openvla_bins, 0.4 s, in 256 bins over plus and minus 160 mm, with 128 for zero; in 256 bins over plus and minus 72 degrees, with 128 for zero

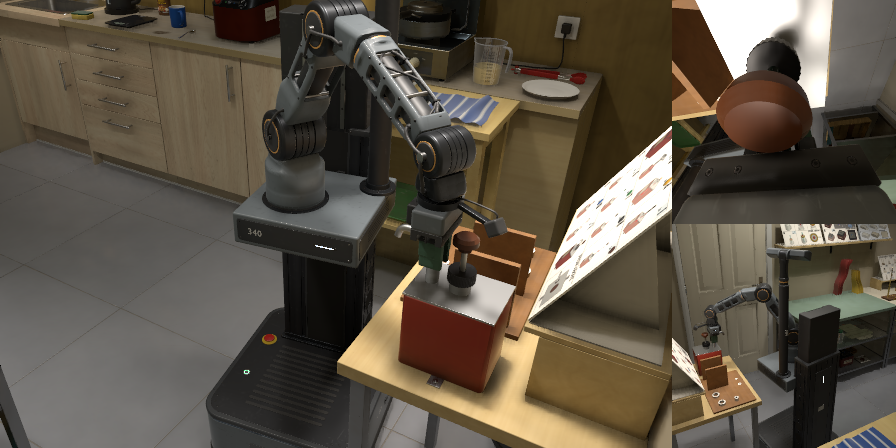R 163 54 983, 0 86 50, -50 43 -75, 20. Base. Camera 748, 1 -86 -51

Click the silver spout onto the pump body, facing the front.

128 122 124 128 128 128 38 128 128 128
